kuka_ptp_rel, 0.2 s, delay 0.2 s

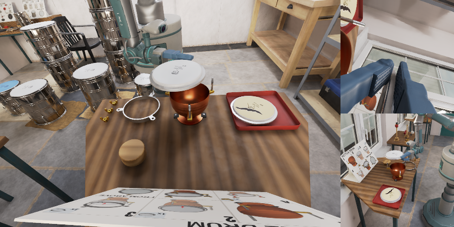R joints 8 60 127 -67 -92 84, 526 160 233, 52 86 0, 0 0 100, 8. Torso joints 255. Base. Camera 1077 107 476, -75 -5 -66, 2 99 -10

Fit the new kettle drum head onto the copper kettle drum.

PTP_REL {A1 -2.25, A2 4.90, A3 -1.84, A4 2.60, A5 -2.57, A6 -1.80}
GRIP(0.0)
